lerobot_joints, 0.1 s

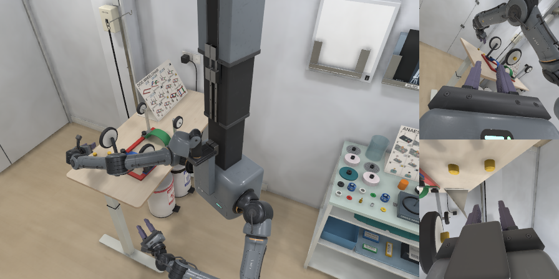R joints 104 13 119 71 -15 53 76, 330 -805 989, -65 -64 -42, 74 -66 -14, 42. L joints 43 30 -64 109 -20 23 -97, 390 -136 974, -11 -98 14, -86 17 49, 36. Torso joints 292. Base. Camera 707 695 2228, -50 -56 -66, -74 67 -1
{"right_j1.pos": 103.6, "right_j2.pos": 13.2, "right_j3.pos": 119.0, "right_j4.pos": 70.8, "right_j5.pos": -15.1, "right_j6.pos": 53.1, "right_j7.pos": 75.6, "right_grip.pos": 44, "left_j1.pos": 43.0, "left_j2.pos": 30.2, "left_j3.pos": -63.8, "left_j4.pos": 109.2, "left_j5.pos": -20.2, "left_j6.pos": 22.8, "left_j7.pos": -97.4, "left_grip.pos": 38, "t1.pos": 292.1, "forward.pos": 0.0, "left.pos": 0.0, "turn_left.pos": 0.0}

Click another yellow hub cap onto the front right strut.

{"right_j1.pos": 102.9, "right_j2.pos": 17.5, "right_j3.pos": 124.2, "right_j4.pos": 66.8, "right_j5.pos": -16.9, "right_j6.pos": 53.4, "right_j7.pos": 83.6, "right_grip.pos": 44, "left_j1.pos": 42.9, "left_j2.pos": 30.2, "left_j3.pos": -63.8, "left_j4.pos": 109.2, "left_j5.pos": -20.2, "left_j6.pos": 22.8, "left_j7.pos": -97.4, "left_grip.pos": 38, "t1.pos": 292.1, "forward.pos": 0.1, "left.pos": 0.2, "turn_left.pos": 0.0}
